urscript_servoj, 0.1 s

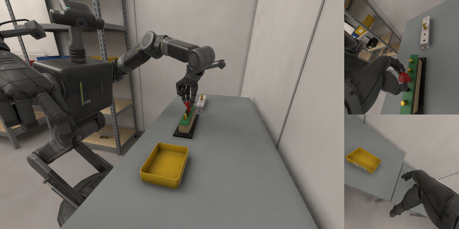R joints 22 109 15 113 102 -74 28, 424 -401 208, 0 0 -100, 100 0 0, 96, tips 15 -12 123, 23 106 124, 6 106 125, -10 40 66, -21 39 60. L joints 130 -7 -142 47 140 -116 163, 549 104 114, 0 0 -100, 67 -75 0, 33, tips 14 -22 124, 24 -70 125, 6 -70 125, -10 -43 56, -22 -42 51. Torso joints 176. Base. Camera 725 -554 351, -33 85 -40, 93 36 0
servoj([0.3788, 1.8984, 0.2685, 1.9666, 1.7791, -1.2859, 0.4800]) # right
rq_move(0) # right
set_thumb([0.015, -0.012, 0.123]) # right
set_index([0.023, 0.106, 0.124]) # right
set_middle([0.006, 0.106, 0.125]) # right
set_ring([-0.010, 0.040, 0.066]) # right
set_little([-0.021, 0.039, 0.060]) # right
servoj([2.2720, -0.1189, -2.4703, 0.8145, 2.4405, -2.0164, 2.8447]) # left
rq_move(167) # left
set_thumb([0.014, -0.022, 0.124]) # left
set_index([0.024, -0.070, 0.125]) # left
set_middle([0.006, -0.070, 0.125]) # left
set_ring([-0.010, -0.043, 0.056]) # left
set_little([-0.022, -0.042, 0.051]) # left
set_torso([0.176])
set_base([0.000, 0.000, 0.0000])

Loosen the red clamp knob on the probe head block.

set_middle([0.005, 0.106, 0.125]) # right
set_ring([-0.010, 0.040, 0.067]) # right
set_little([-0.021, 0.039, 0.059]) # right
servoj([2.2705, -0.1200, -2.4697, 0.8121, 2.4409, -2.0173, 2.8423]) # left
rq_move(145) # left
set_thumb([0.015, -0.017, 0.123]) # left
set_index([0.024, -0.074, 0.125]) # left
set_middle([0.006, -0.075, 0.125]) # left
set_ring([-0.010, -0.042, 0.058]) # left
set_little([-0.022, -0.041, 0.053]) # left
set_base([0.000, 0.000, -0.0002])
